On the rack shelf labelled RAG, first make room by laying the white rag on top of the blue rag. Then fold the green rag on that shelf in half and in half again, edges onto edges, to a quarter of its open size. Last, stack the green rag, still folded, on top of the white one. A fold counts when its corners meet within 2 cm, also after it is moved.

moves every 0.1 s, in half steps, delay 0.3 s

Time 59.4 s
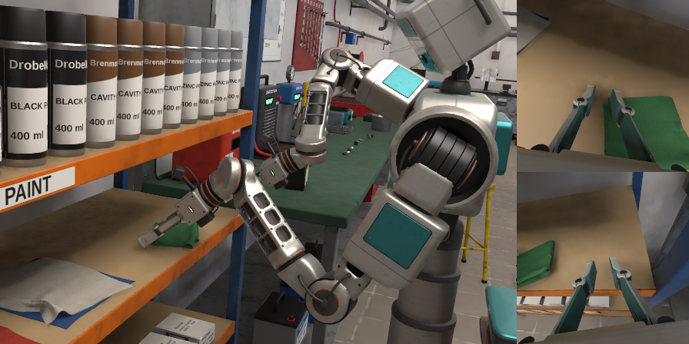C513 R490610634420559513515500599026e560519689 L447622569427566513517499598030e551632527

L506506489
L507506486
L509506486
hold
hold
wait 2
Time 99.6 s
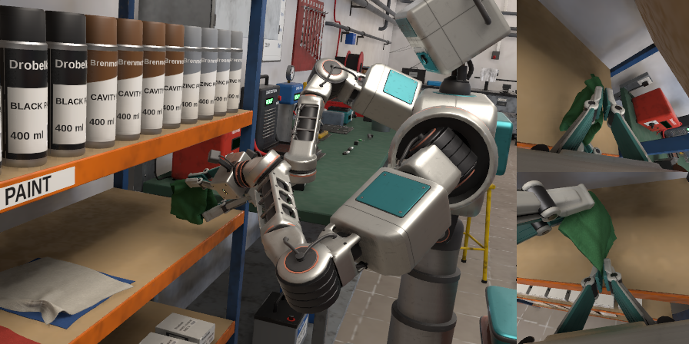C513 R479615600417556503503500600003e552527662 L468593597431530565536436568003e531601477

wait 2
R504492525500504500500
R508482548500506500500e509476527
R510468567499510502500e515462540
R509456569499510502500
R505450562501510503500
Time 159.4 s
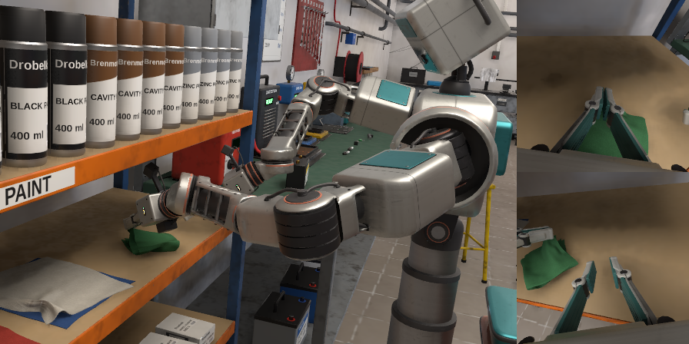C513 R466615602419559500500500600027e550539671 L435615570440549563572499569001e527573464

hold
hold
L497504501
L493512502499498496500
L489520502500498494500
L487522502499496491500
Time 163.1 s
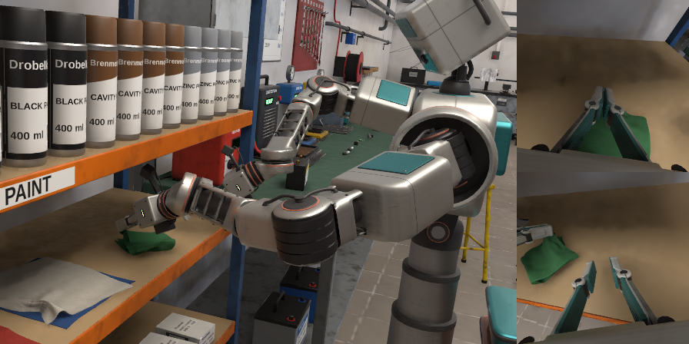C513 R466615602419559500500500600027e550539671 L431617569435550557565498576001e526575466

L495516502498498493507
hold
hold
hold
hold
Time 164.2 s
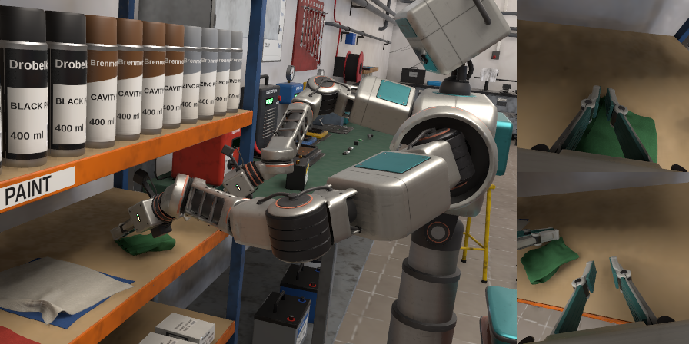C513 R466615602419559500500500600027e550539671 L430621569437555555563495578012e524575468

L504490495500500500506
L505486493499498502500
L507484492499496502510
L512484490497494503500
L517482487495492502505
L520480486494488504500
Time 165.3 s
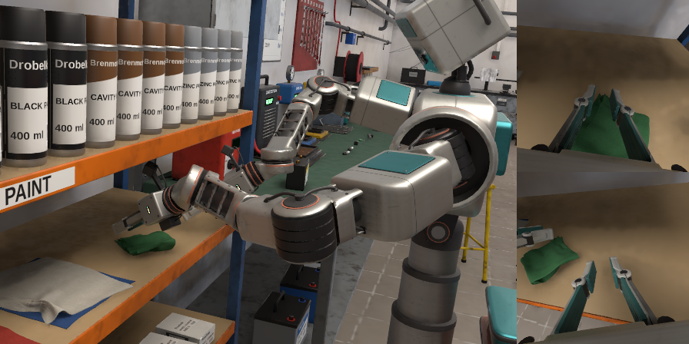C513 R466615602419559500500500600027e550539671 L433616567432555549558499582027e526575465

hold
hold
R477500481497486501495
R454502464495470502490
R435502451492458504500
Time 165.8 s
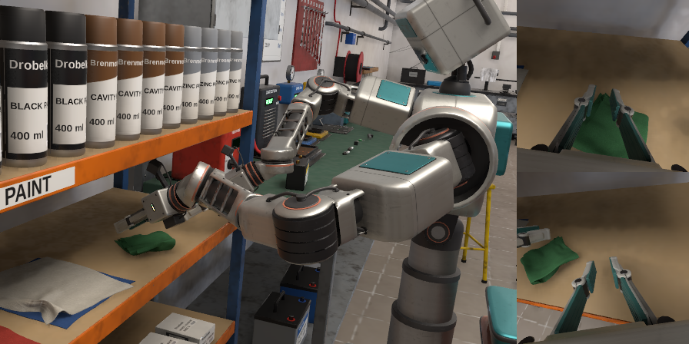C513 R466615602419559500500500600027e550539671 L434615566431555547556500583027e526575465

R430504447492454505497
R435506451492458505500
R442510454492462504500
R452516461492468504500e499536491
R460518469492472504500
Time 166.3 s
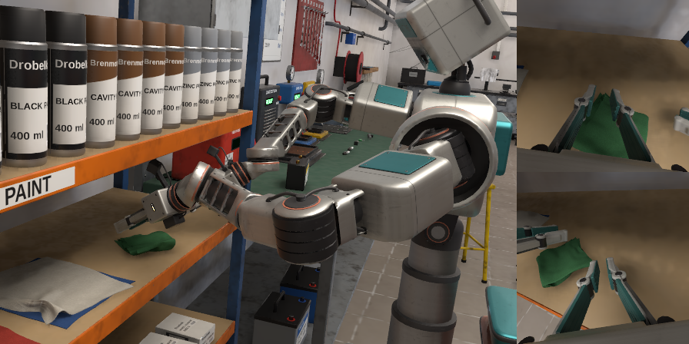C513 R456616594420557481479503598015e550546674 L434615566431555547556500583027e526575465

R473514480
hold
hold
R499502497500498500500
hold
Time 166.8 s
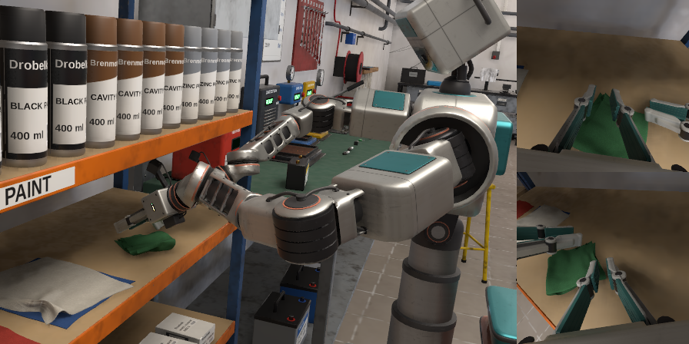C513 R448618588425555464461507592015e549553672 L434615566431555547556500583027e526574465

hold
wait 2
R500508500
R500518500
R500526500
R500526500
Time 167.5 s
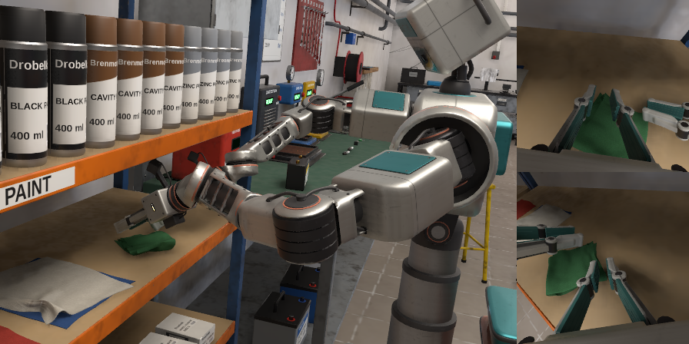C513 R448619587425555462459507591015e549554671 L434615566431555547556500583027e526574465

hold
R502510501
hold
hold
hold
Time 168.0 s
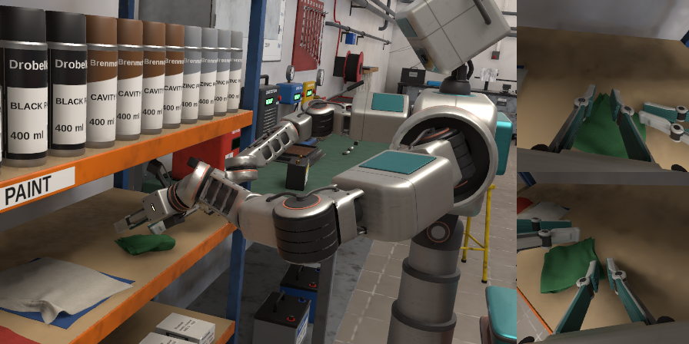C513 R448623587425555462459507591015e549557671 L434615566431555547556500583027e526574465

R500502500500500500496
R501502498
R501502498500500500494
R501502496
R501502496
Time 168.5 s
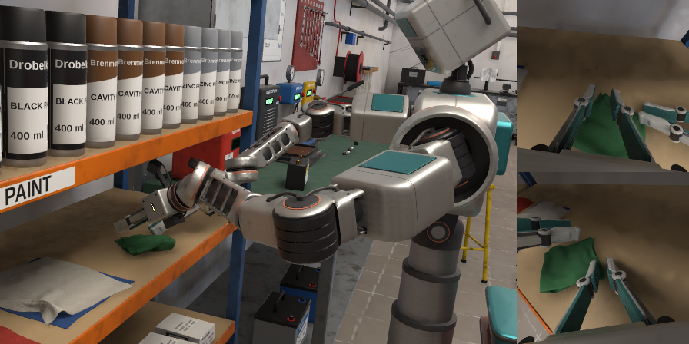C513 R448623587425554462459507591014e549557671 L434615566431555547556500583027e526574465

R502502494
R502502494500500500492
R503502492
hold
R501502496
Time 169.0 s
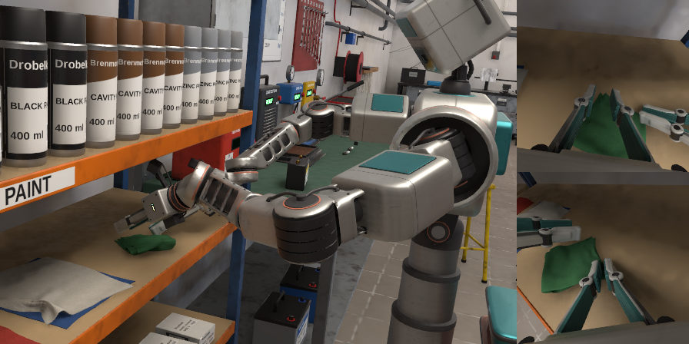C513 R448623587425554462459507591004e549558671 L434615566431555547556500583027e526574465

hold
hold
R501494498502500501500
R501486498504500501500
R501478498506500502500
R501474496506500502512
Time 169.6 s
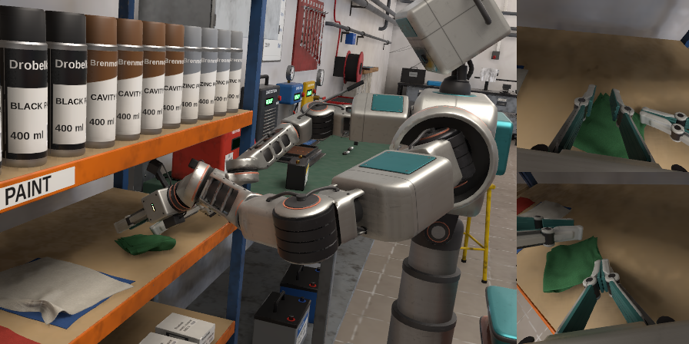C513 R448623586425554462459507591000e549558671 L434615566431555547556500583027e526574465

R502476494
R503480491502500501522
R503482491
R504484489
R503488492
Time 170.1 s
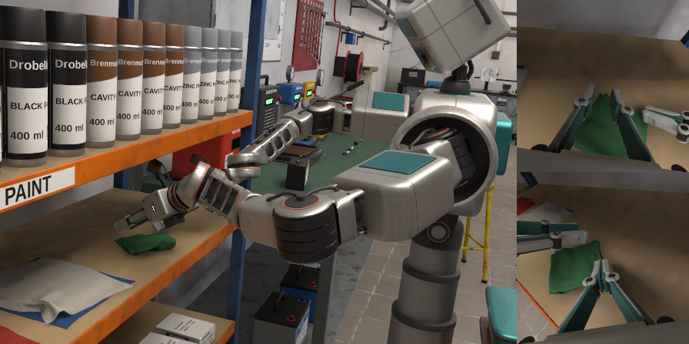C513 R449619585424554464459504591005e549555670 L434615566431555547556500583027e526574465

hold
R501498498
hold
hold
R500512500e499502496
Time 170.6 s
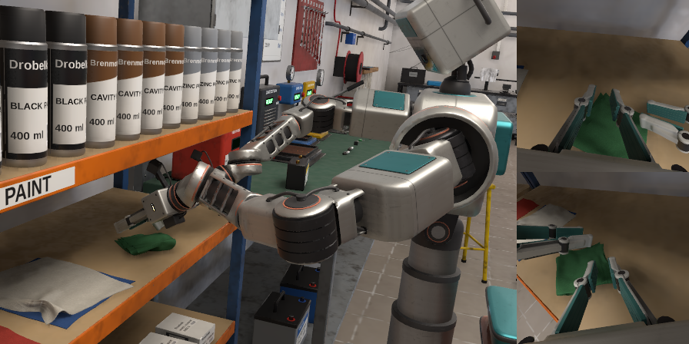C513 R449617584424554464459504591022e549553669 L434615566431555547556500583027e526574465

R500524500498500499500
R499530502
R499530502
R499526502498500499500
R500522500498500499495
R501516498
R501508496500500500490
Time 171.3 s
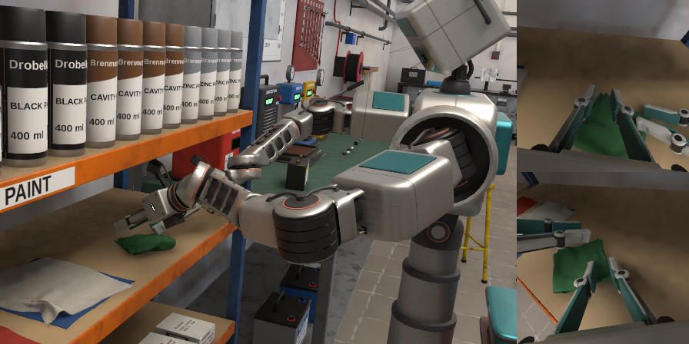C513 R449620584424554464459504591022e549555669 L434615566431555547556500583027e526574465

R504508495
R505506493501500498494
R505508491
R503506492
R503506491
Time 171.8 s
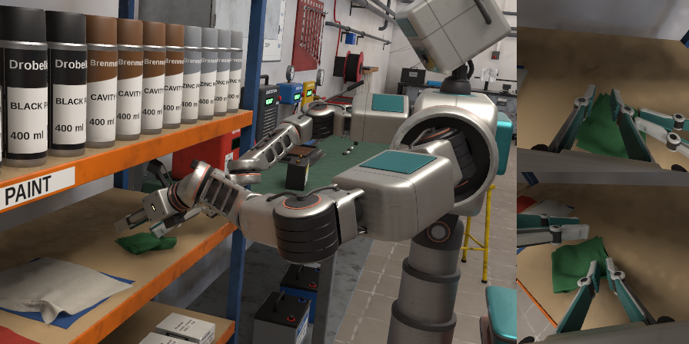C513 R449623583424554463459505591012e549558669 L434615566431555547556500583027e526574465

R505506491
hold
hold
L500500500
R501506496
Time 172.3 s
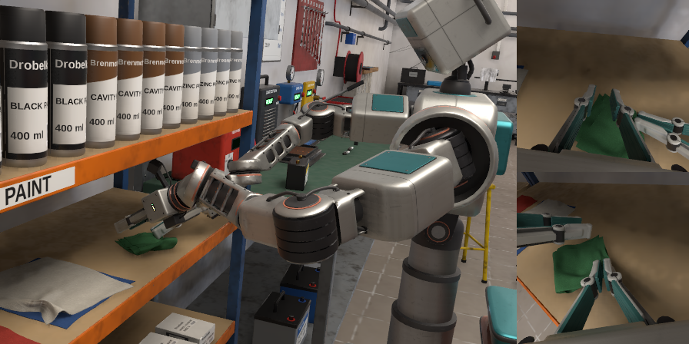C513 R450623582424554463459505591004e549558668 L434615566431555547556500583027e526574465

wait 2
R502498494503500499500
R501490492504502501500
R502482490506504502500
R500476489506504502500
R499472491506504502500
R499474491506504502500
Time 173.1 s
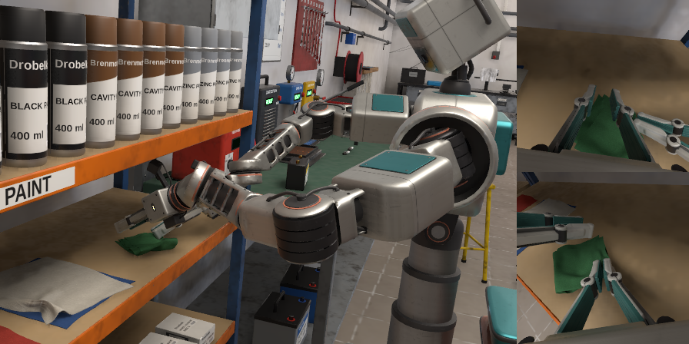C513 R450622581424554464460505591004e549557667 L434615566431555547556500583027e526574465

R501480492e497478484
Re498484489
hold
hold
hold
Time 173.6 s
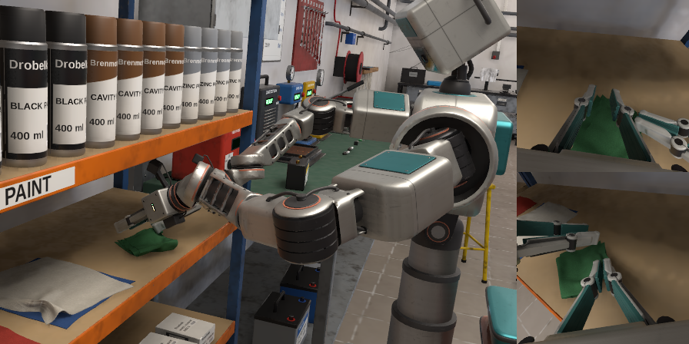C513 R450618579422554468462501593004e548553664 L434615566431555547556500583027e526574465

R503500492
R507500486500498500500
R512500479500496500500
R513500475
R514500473500496500500
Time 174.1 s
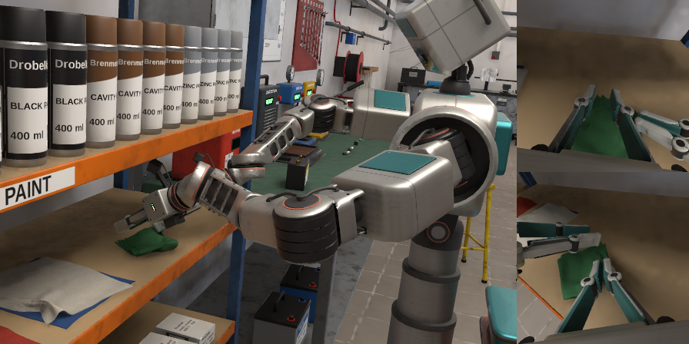C513 R451617579422554468462500593004e548552663 L434615566431555547556500583027e526575465

R513498475500496500500
R511500483
hold
hold
hold
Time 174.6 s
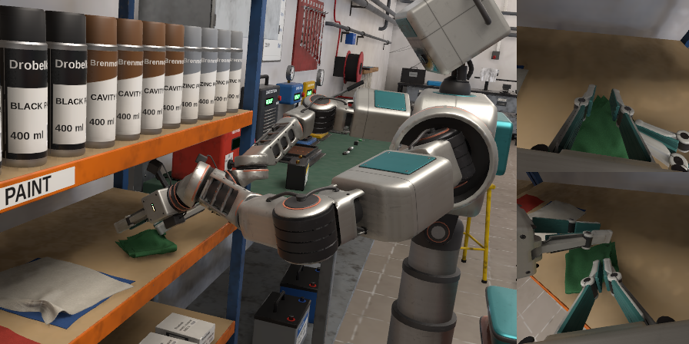C513 R453617573423554466460500591004e548552661 L434615566431555547556500583027e526575465

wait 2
R498506499
R496514499
R496520499
R496522499
R497518501
R497514501
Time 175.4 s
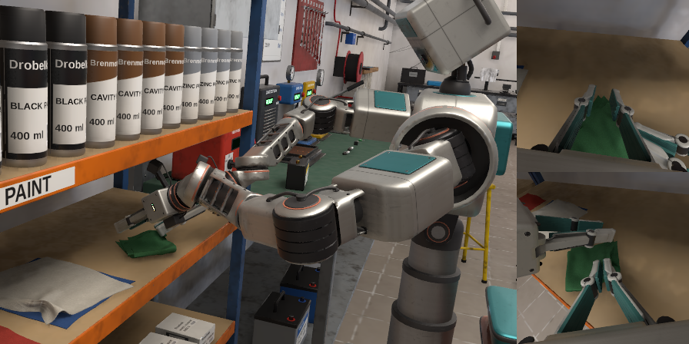C513 R454618573423554466459500591004e548553661 L434615566431555547556500583027e526575465

R497512501
R497512501
hold
hold
hold
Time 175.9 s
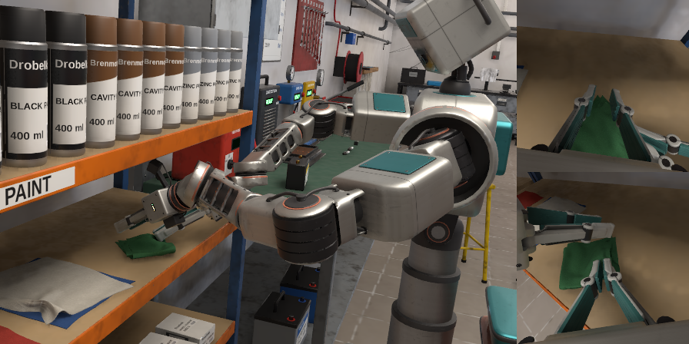C513 R453621573423554466459500591004e548556660 L434615566431555547556500583027e526575465

hold
R500504500 L498508499503508499497
L497514501504514495493
R500504500 L496518499507520492500
L496520501508522490492
L494520500508522490500
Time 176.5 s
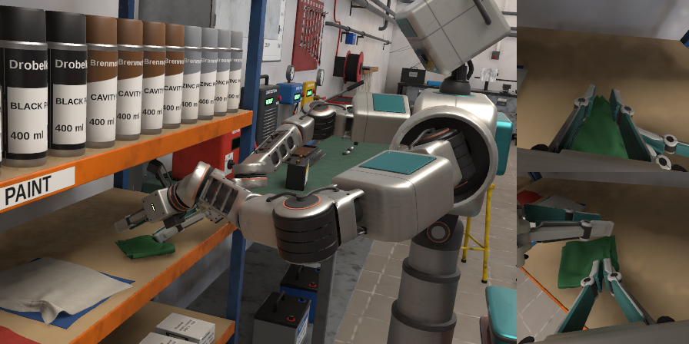C513 R453622573423554466459500591004e548557660 L434615566431555547556500583027e526574465

L494518500507518492500
L494518498506512496500
L498520499
L500522500
L500524500
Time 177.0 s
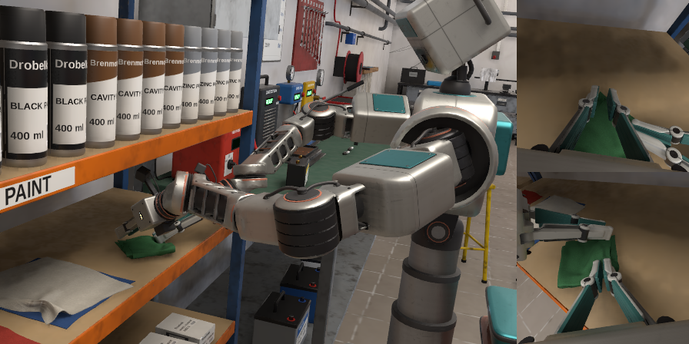C513 R453622573423554466459500591004e548557660 L433619566442556559567492574017e526572464

hold
hold
hold
L500506500500500500495
L502506501498500499492
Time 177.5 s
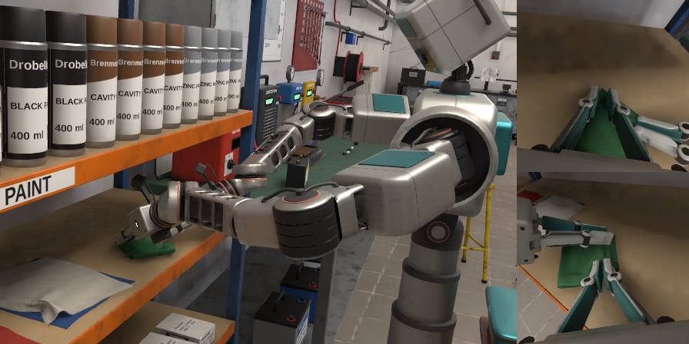C513 R453622573423554466459500591004e548557660 L433623566444555562569490572017e526573464

hold
L503506503
L503504503501500498497
hold
L503504503
L503506503
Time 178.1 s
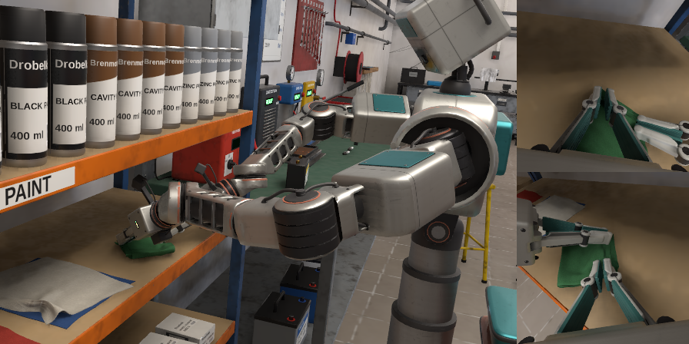C513 R453622573423554466459500591004e548557660 L433623566444555561569491572008e526573464

L503506503
L503506503498500499500
L503506503
hold
hold
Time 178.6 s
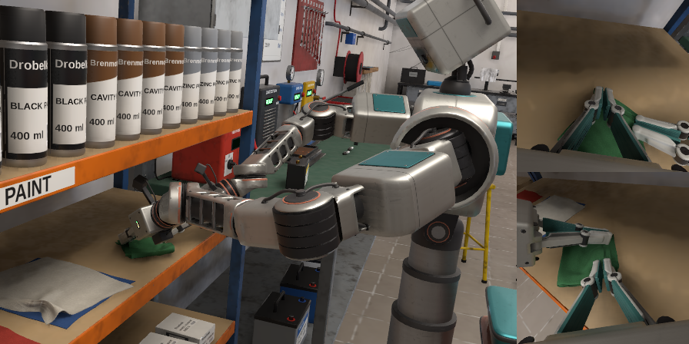C513 R453622573423554466459500591004e548557660 L434623567444555562569490572002e526573464

hold
L501500503498500499500
L499496502497498501500
L499490502497498503500
L497486501497498503500
L498484499496498505500
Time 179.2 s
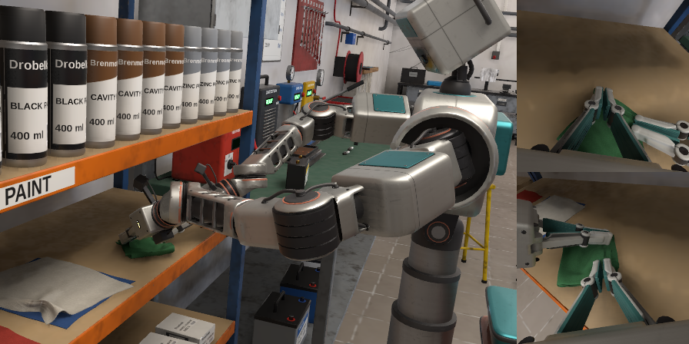C513 R453622573423554466459500591004e548557660 L434623567444555561569490572002e526573465

L498484499
L498488499497498503500
hold
hold
hold
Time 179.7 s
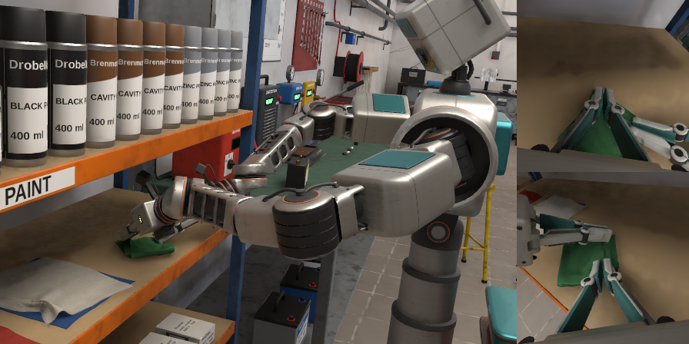C513 R453622573423554466459500591004e548557660 L434620567442556559568494573002e526573465

hold
L496500501
L491502501
L487502500
L485504499500498500500
L486502497
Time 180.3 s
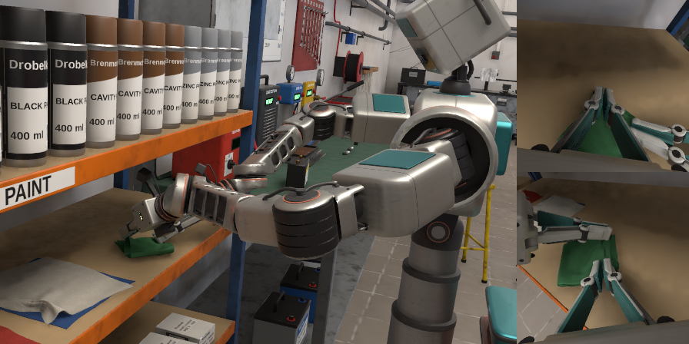C513 R453622573423554466459500591004e548557660 L434620567441556558568495573002e526572465

L486504497
L491502497500498500500
hold
hold
L498500499
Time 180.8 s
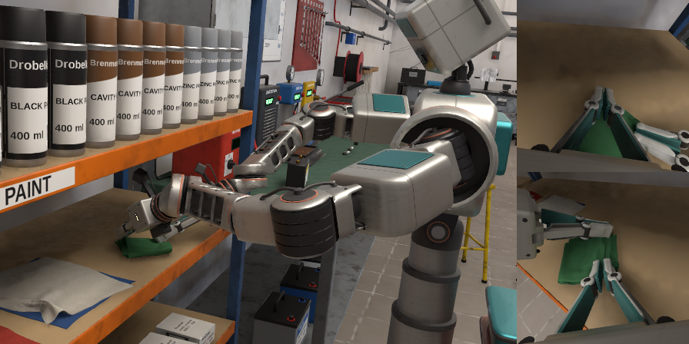C513 R453622573423554466459500591004e548557660 L431620567441556558567495574002e525573466

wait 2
R500492500 L497494501
R499482502e499480502 L499488504
R497476503e499474502 L496484505e495486502
R496474505 L498484506
R495480507 L495486507
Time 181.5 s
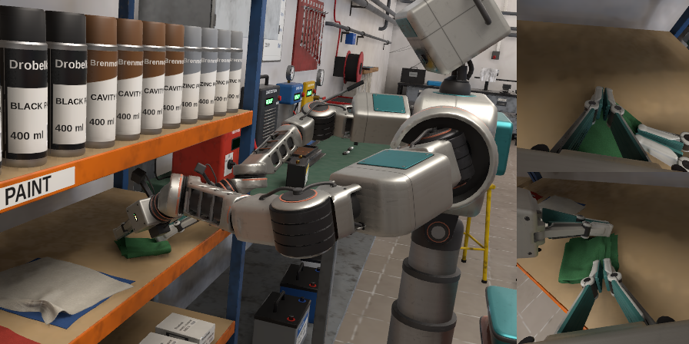C513 R453622573423554466459500591004e548557660 L431620567440556558567495574002e525573466

R493484508 L494490506
L494494506
hold
R499498502
hold
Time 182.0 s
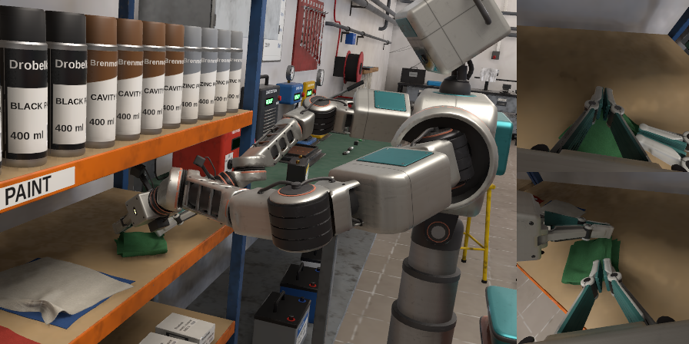C513 R452618574423554466459500591004e548553661 L430617568440556558567495574002e524571467

L500500500
hold
R500504500 L500502500
R499510502 L500506500
R499516502 L499510502
R499518502 L501512503
R499520502 L501512503
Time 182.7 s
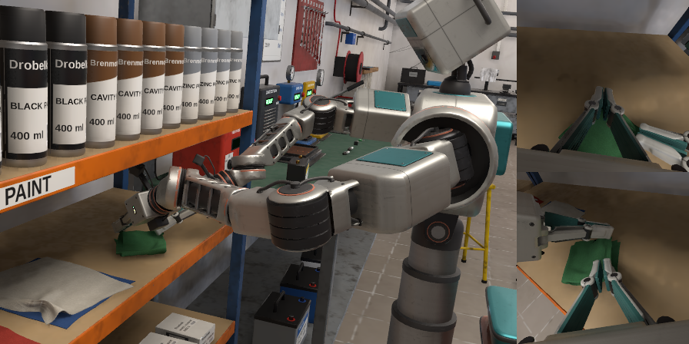C513 R451618575423554466459500591004e548553661 L429617568440556558567495574002e524571467

R499518502 L501512503
R499516502 L499510502
L499508502
hold
hold
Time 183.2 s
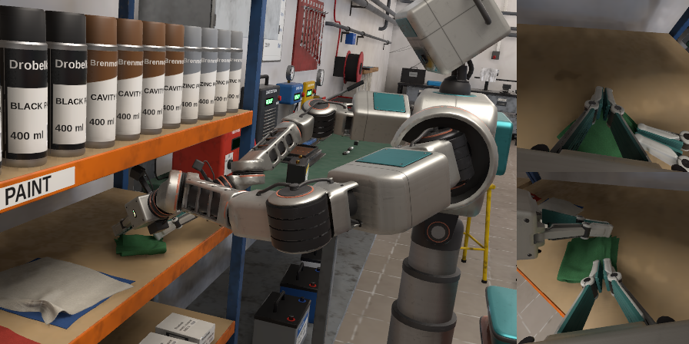C513 R451621575423554466459500591004e548555661 L430619568440556558567495574002e524571468

hold
R499500502500500500504
R499500504500500500508
R498498506
R498498506500500500506
R497496508
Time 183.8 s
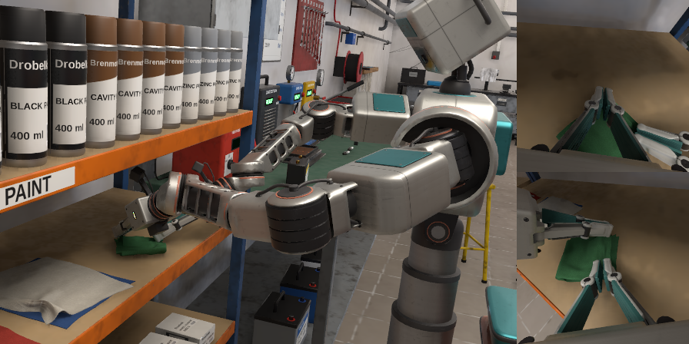C513 R451622575423554466459500591004e548556661 L429620569440556558567495574002e523572468

R497496508
R496490505
R497482503
R496478505502500501500
R493478508504502501500
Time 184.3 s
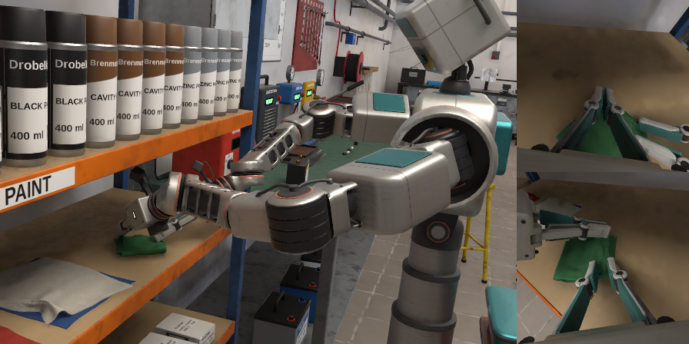C513 R451622576423554466459500591017e548556662 L429620569440556558567495574002e523572468

R483484517506504502500
R474490525509508503495e500480483
R469496531511510504500e499488480
R469496531511510504500e499492480
R476496525509508503500e500496487
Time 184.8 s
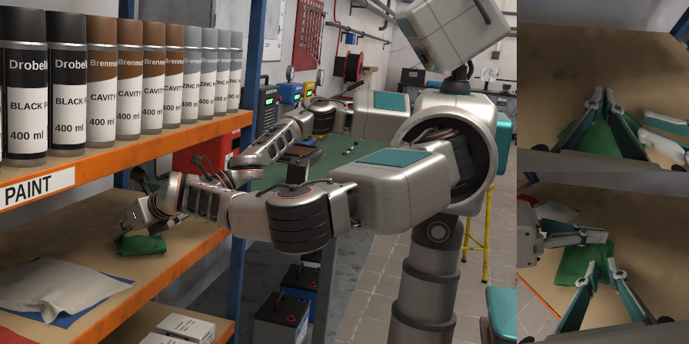C513 R449618578423554467460498592017e548553662 L429620569440556558567495574002e523572468

Re501496492
hold
hold
hold
hold
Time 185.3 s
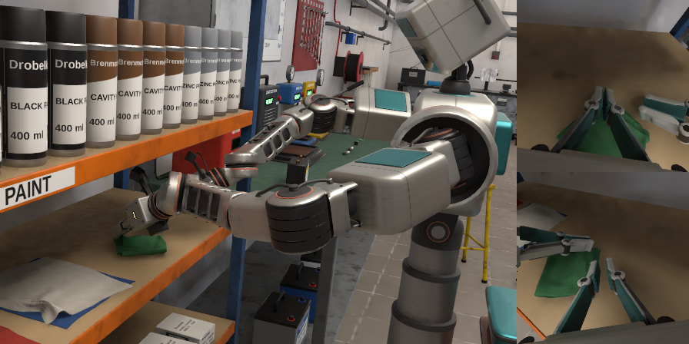C513 R444617583420554475465492593012e548552659 L429620569440556558567495574002e523572468

hold
R486504497499494502500 L503492499501498504500
R472508494498490506500 L505486498502496507500
R460510492497484508500 L508480496502494511500
R457510491497484508500 L508478496504494512500
R461514490498486506500 L507484498503496510500
R467518490
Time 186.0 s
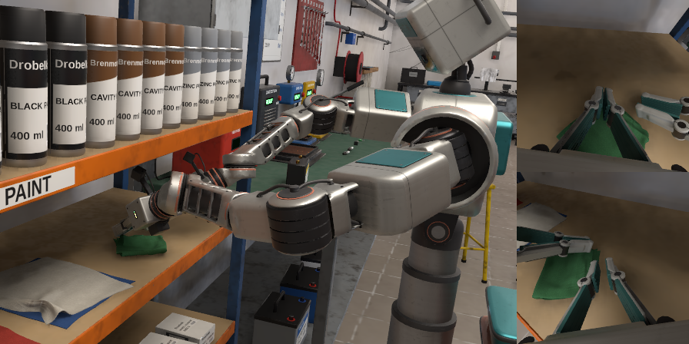C513 R442618583420554474464491593012e548553658 L430619568439555557566496575002e524572467

R477520492497494503500
R485520495
R492518497
R496514499e502524494
Re502520501
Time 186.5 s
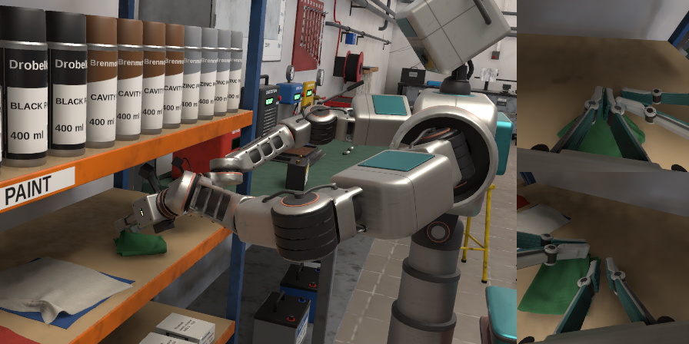C513 R435621581420550466456491590012e549560654 L431616568434550556564498577002e526574465

R499506502
L500500500
hold
hold
hold
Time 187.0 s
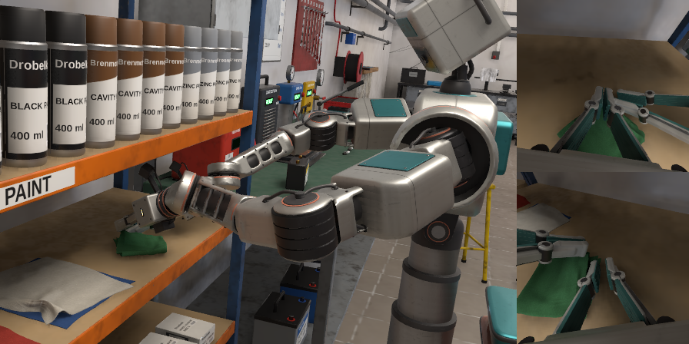C513 R434623580420549465456492589012e549564653 L431616568434550556564498577002e526574465

L499500504
L495500509
L493500512
L493500512
L493502512
L494502511
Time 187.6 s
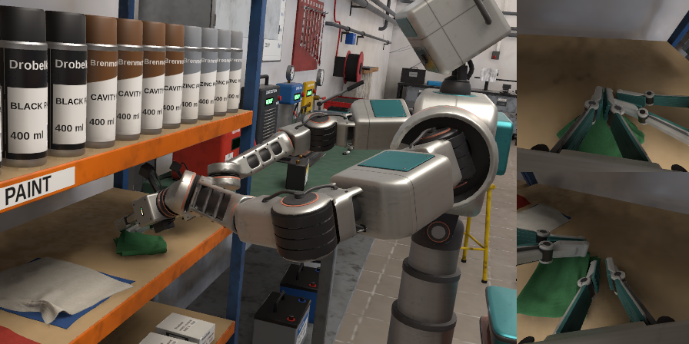C513 R434623580420549465456492589012e549564653 L431616569434550556564498576002e526574466

hold
L498500506
hold
hold
hold
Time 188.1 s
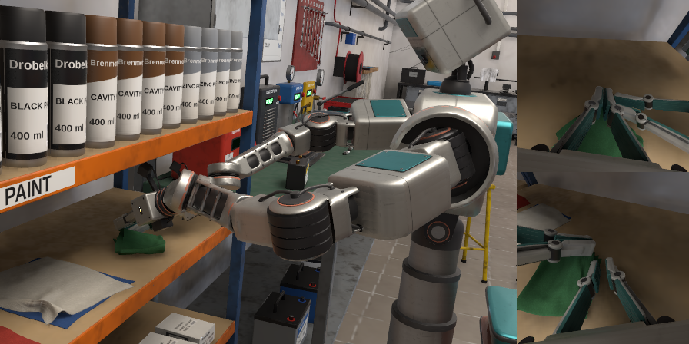C513 R434623580420549465456492589012e549564653 L430616571434550556564498577002e524574468

L492508497510498491500
L487514495519494483500
L483520494523494478500
L484520496521494478500
L486518497517496483500
L489518500514496486500
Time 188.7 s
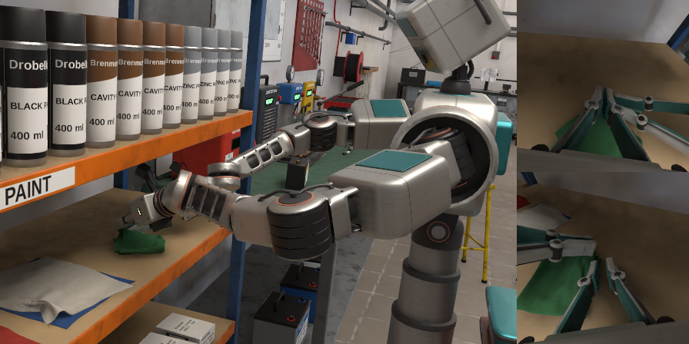C513 R434623581420549465456492589012e549564653 L429616571436550558563493577002e524574468

L491518501510496489500
L493518502508498490500
L495514502
L497508501503500497500
hold
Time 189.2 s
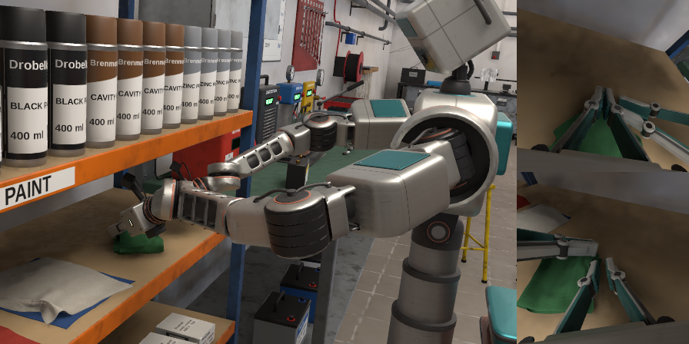C513 R434623580420549465456492589012e549564653 L426620570440551562559476577002e523574469

hold
hold
hold
R501502503
R501496504
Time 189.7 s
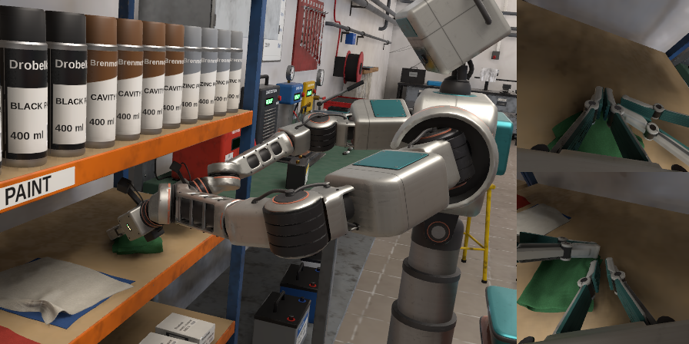C513 R434623580420549465456492589012e549564653 L426622571441551563558473577002e523575470

R502492511
R506488519
R509486527501502498500
R516486531501506498505
R532484535498514495500
R552482538496522492510
R565480538495528492500e503460561
